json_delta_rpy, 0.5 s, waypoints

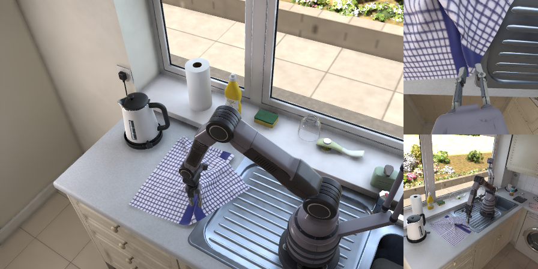R 255 343 80, -2 -1 -100, -43 -90 2, 19. Camera -561 414 1272, 69 -10 -71, -22 -97 -7

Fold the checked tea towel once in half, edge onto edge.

{"arm": {"position": {"x": 49.7, "y": -124.7, "z": 13.2}, "rotation": {"roll": 0.9, "pitch": 4.0, "yaw": 33.0}, "grip": 0.28}}
